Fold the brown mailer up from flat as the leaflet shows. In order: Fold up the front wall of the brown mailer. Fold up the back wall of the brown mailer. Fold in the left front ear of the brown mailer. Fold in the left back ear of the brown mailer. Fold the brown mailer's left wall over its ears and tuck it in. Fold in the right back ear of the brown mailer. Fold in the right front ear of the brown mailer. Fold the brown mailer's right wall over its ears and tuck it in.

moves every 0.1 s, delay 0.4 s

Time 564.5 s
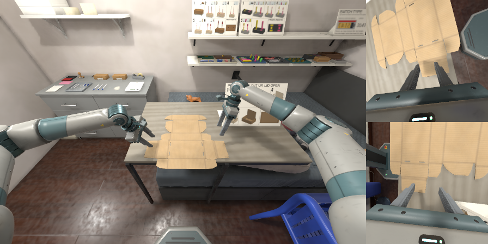C543 R559637381480597485507517598091e622578322 L458642361534591524492528404049e364573303 E500543

R498485497490507513500 L508494462515509481500
R498486498489506513500 L508495463515509481500
R497486498489506513500 L509498464516508482500
R497487498490506513500 L510500466517507484500
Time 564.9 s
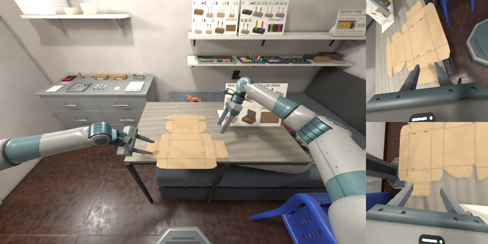C543 R558632380465590475511530595090e622579322 L460640348555577533491545411049e352576286 E500543

R498487497491506512500 L510502470517507486500
R499488497491506511500 L510503473517506488500
R499488498492505510500 L510505478516506490500
R499490498492505510500 L511508482515504493500
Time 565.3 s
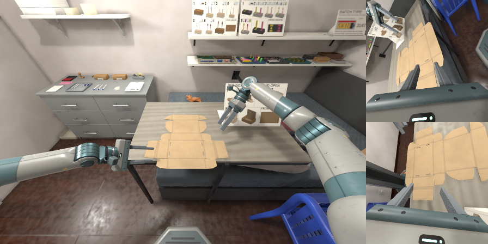C543 R557628380450581468512543589090e621580322 L463639337572557539494561421049e345577269 E500543

R498491498493504509500 L511509486515503495500
R498491498493505509500 L511511488516502496500
R498490497492505510500 L512513491519502497500
R499489496491505511500 L513517493521501498500
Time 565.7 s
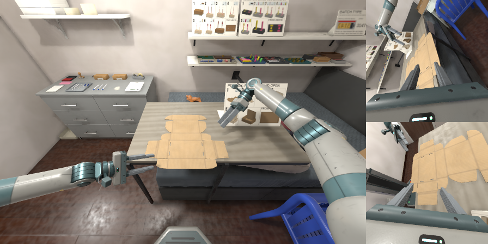C543 R556624380439570464512553584090e621582322 L466640329581539543498576435049e343583259 E500543

R498487496491506512500 L514520495523500499500
R498486497490506513500 L516522495524500500500e524550475
R497486497490507513500 L516523495525500500500e525545480
R497485498489506513500 L517523495525499500500e525539488
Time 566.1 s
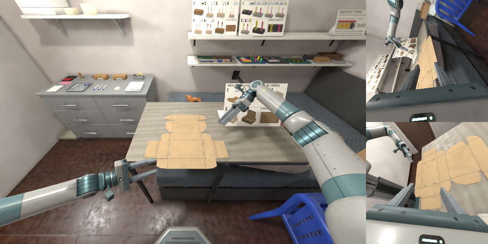C543 R556621379430560462510562578090e620584322 L470644326584527547500587450049e346595251 E500543

R497486498489506513500 L516523495525499500500e524535494
R497487498490506513500 L515521496523499500500e522529501
R498491498 L510515497516500500500
R499494498 L506507499
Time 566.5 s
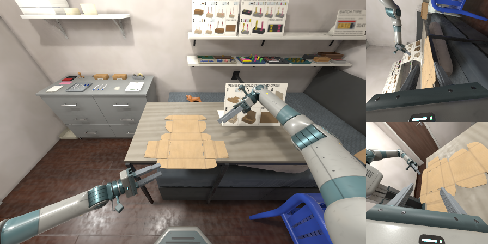C543 R555617379420545461506571570090e620587320 L475651325584513552500597475049e353611242 E500543

R500497498499501502500
hold
hold
hold
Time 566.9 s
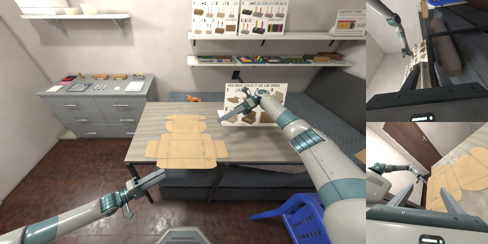C543 R554613378413530462500578562090e620591319 L479658324584501554500600499049e360621241 E500543

hold
hold
L500500500
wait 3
L515500510501500500486e509509514
L530501521e519518527
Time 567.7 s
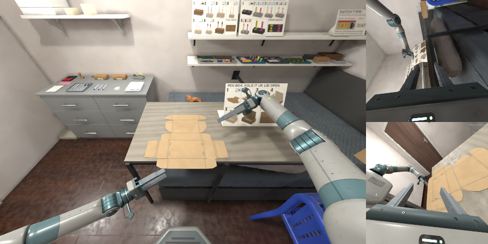C543 R554613378412529462500579562090e621591318 L479658324584500554500600500049e361622241 E500543

L544502530e529526537
L548503531e534527537
L542502526e531523529
L531500518
L517500509
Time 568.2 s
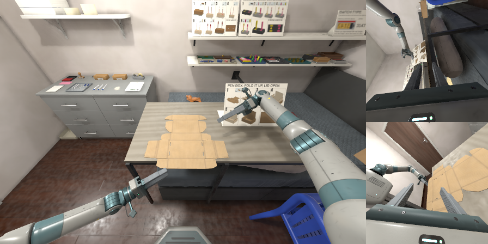C543 R554613378412529462500579562090e621591319 L483659327584500554500600500035e363624245 E500543

hold
L502499500
hold
hold
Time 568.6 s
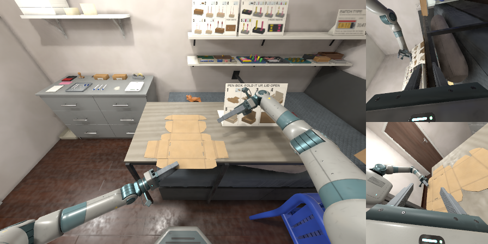C543 R554613378412529462500579562090e620591318 L497660336584500554500600501035e373632255 E500543

L500499499500500500465
hold
hold
hold
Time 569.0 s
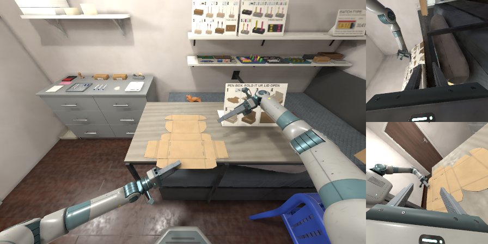C543 R554613378412529462500579562090e621591318 L499660337584500554500600500035e375633256 E500543

hold
L500500494504500501500
L500498489509500501500
L501496482515500500500e501503495
L501494478519500500500e500501497
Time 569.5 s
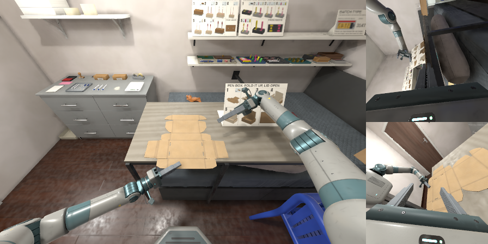C543 R554613378412529462500579562090e620591318 L499659337584500554500600501002e375633256 E500543

L501493476523500500500e501501500
L500493476525500500500e501500504
L500493475525501500500e502500506
L500493476525501500500e503499511
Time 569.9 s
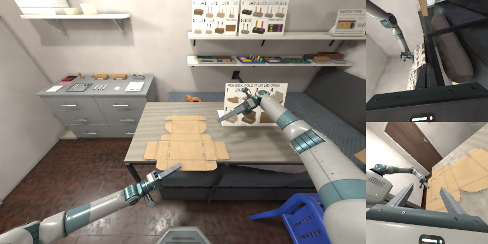C543 R554613378412529462500579562090e620591318 L499659333584495554499599511002e375634254 E500543

L501497484525501500500e507501517
L501500493526500500500e511501527
L501504500526500500500e515501535
L500504502525500500500e515500537
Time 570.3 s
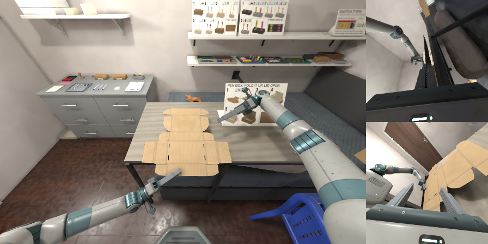C543 R554613378412529462500579562090e621591318 L499657326584481550499593537002e375634254 E500543

L500503502518500500500e512499528
hold
hold
hold
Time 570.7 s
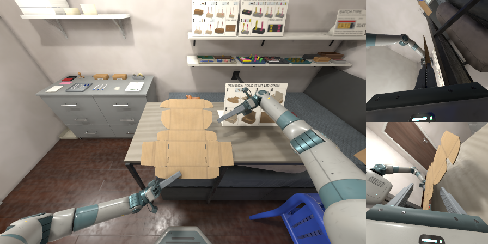C543 R554613378412529462500579562090e620591318 L499657323584468543499579562002e378635260 E500543

hold
hold
R482504493500500500460
R465509485
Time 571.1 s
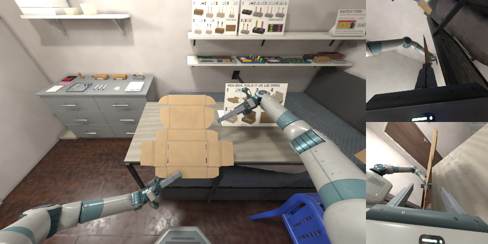C543 R554613378412529462500579562090e621591318 L500658324584463539499571571002e380634267 E500543

R451514478
R448515475
R447516476
R448517477500500500480
R454515480
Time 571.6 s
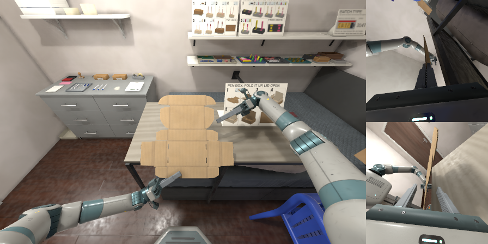C543 R550614377412529462500579561051e621593317 L500658324584463539499571571002e380634267 E500543

R464512484
R478506490
R490503494
hold
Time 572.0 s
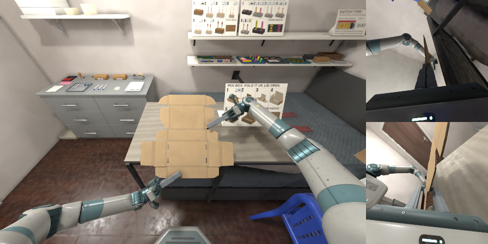C543 R533620369412529462500579562030e620600314 L500658324584463539499571571002e380634267 E500543

hold
hold
R500499499500500500470
hold
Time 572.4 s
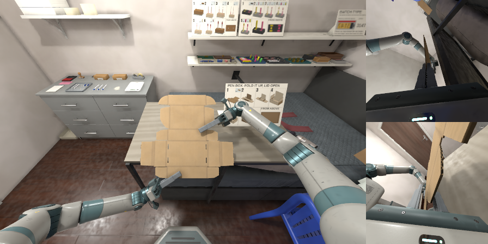C543 R524623365412529462500579561030e618604313 L500658324584463539499571571002e381634267 E500543

hold
hold
R500500501502500500500 L500499500497500500500
R500503505504500500500 L500498502489500500500
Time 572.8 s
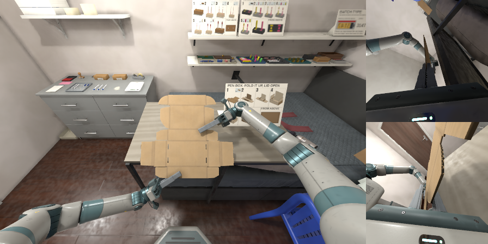C543 R523623365412529462500579561010e618604313 L500658324584463539499571571002e380634267 E500543

R499505509506500500500 L500497503481500500500
R499507511507500500500 L500496504476500500500
R499508511507500500500 L500495504475500500500
R499508511508500500500 L500494505474500500500
R500509511508500500500 L500494506474500500500
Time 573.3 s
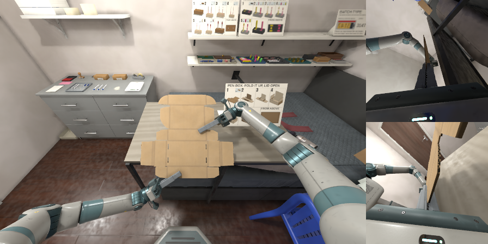C543 R524624366412530462499578562003e618604313 L500658324584464540499573568002e380634267 E500543

R500509511508500499500 L500494506474500500500
R500509510508500499500 L500494507474500500500
R499509510508500499500 L501494508474499500500
R499509509508500499500 L501495509474499500500
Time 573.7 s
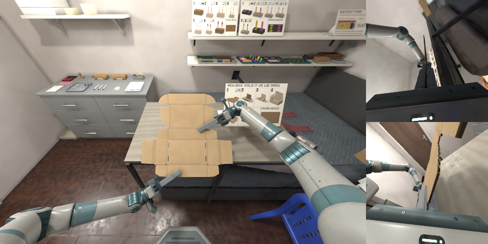C543 R523626370412532464499573568003e615604315 L500657326584476548499589545002e375631264 E500543

R499510509508500499500 L501495510474499500500
R499509507508500499500 L500496510476499500500e504511477
R499508505506500499500 L501495507481499500500e506513477
R499506503505500499500 L502494505486500499500
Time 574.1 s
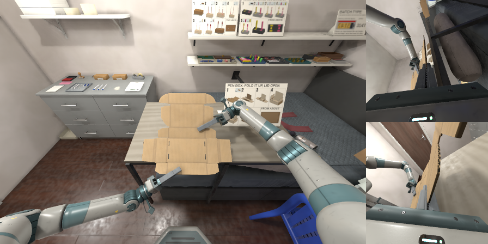C543 R524629374412534467499568574003e613604316 L499655328584491553499598517002e371628261 E500543

R499505502504500499500 L502495504489499499500
R499505502504500499500 L501497505490499500500
R498506504504500500500 L500497508487500500500
R498508505505500500500 L499498511483500501500
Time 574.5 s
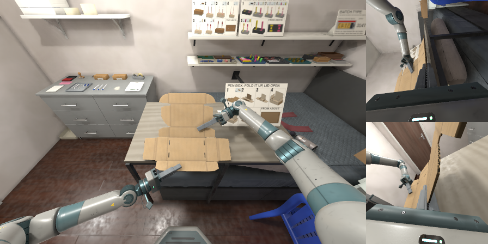C543 R524632377412537470499562579003e612604317 L500654331584506553499599490002e370629255 E500543

R498508506506500500500 L499497512478500501500
R498508506507500500500 L499496513476500501500
R499509507508500500500 L499497514474500501500e497449561
R499509507508500500500 L500497515474500501500e501447559
